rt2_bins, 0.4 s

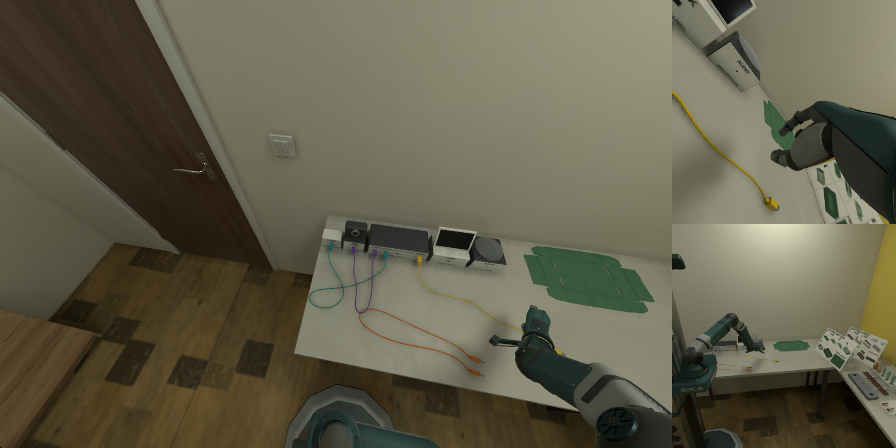R 502 522 99, 46 19 -87, 34 86 37, 7, tips 15 39 124, 21 82 125, 5 40 64. Base. Head 100 54. Camera -73 245 877, -10 58 -81, 98 17 0

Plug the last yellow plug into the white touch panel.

0 192 98 130 71 61 161 237 128 128 128 128 128 128 128 128 128 128 128 128 128 128
